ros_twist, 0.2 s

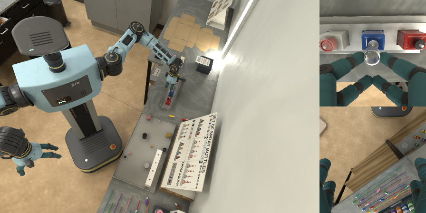R 357 -202 399, 0 0 -100, 0 100 0, 112, tips 19 -66 131, 19 66 131, -19 66 131, -19 -66 131. L 134 611 116, 0 0 -100, 62 -78 0, 16, tips 18 15 131, 19 -18 131, -19 -7 127, -19 7 127. Base. Camera 711 15 1198, -37 35 -86, 51 85 13

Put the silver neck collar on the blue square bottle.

right_twist: {linear: {x: 0.000, y: 0.000, z: 0.000}, angular: {x: 0.00, y: 0.00, z: 0.00}}
right_gripper: {position: 0.112}
right_thumb: {thumb_x: 0.000, thumb_y: 0.000, thumb_z: 0.000}
right_index: {index_x: 0.000, index_y: 0.000, index_z: 0.000}
right_middle: {middle_x: 0.000, middle_y: 0.000, middle_z: 0.000}
right_ring: {ring_x: 0.000, ring_y: 0.000, ring_z: 0.000}
left_twist: {linear: {x: 0.016, y: 0.007, z: -0.031}, angular: {x: 0.00, y: 0.00, z: 0.00}}
left_gripper: {position: 0.002}
left_thumb: {thumb_x: 0.000, thumb_y: 0.000, thumb_z: 0.000}
left_index: {index_x: 0.000, index_y: 0.000, index_z: 0.000}
left_middle: {middle_x: 0.000, middle_y: 0.000, middle_z: 0.000}
left_ring: {ring_x: 0.000, ring_y: 0.000, ring_z: 0.000}
cmd_vel: {linear: {x: 0.000, y: 0.000}, angular: {z: 0.00}}
